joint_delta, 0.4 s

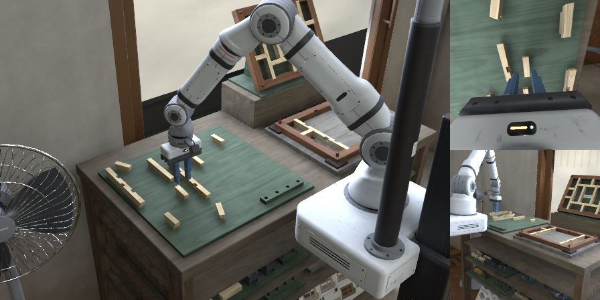R joints -33 41 102 -2 36 38, 562 296 84, -1 -1 -100, 5 100 -1, 26. Torso joints 588. Camera -490 996 996, 65 -53 -54, -63 -78 1

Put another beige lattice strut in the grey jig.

R498529492503476496500
